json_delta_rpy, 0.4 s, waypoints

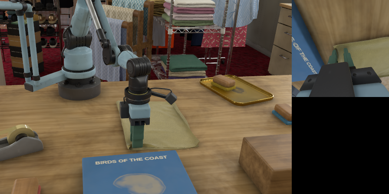R 386 -176 21, 0 0 -100, -70 71 0, 24. Camera 808 -797 495, -49 77 -41, 83 55 4

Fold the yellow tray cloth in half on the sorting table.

{"arm": {"position": {"x": 5.1, "y": 20.6, "z": 44.1}, "rotation": {"roll": -0.1, "pitch": 0.0, "yaw": -0.1}}}
